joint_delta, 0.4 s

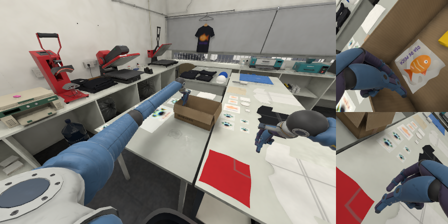R joints 86 54 -84 125 -119 77 -109, 619 -160 202, -9 9 -99, 99 9 -8, 17, tips 17 18 144, 15 67 142, 6 33 80, -9 31 70. L joints 66 31 -43 60 50 -76 7, 976 374 128, -13 2 -99, -98 14 13, 5, tips 16 -26 144, 15 -56 142, 6 -35 80, -9 -31 71. Torso joints 420. Camera 81 44 649, 73 41 -54, 49 -87 -1

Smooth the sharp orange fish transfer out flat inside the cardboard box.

R500500500500500500500502t498497499i500500501m500501500r500500500 L496495496506475502545504t499503500i500496500m500501499r500500500
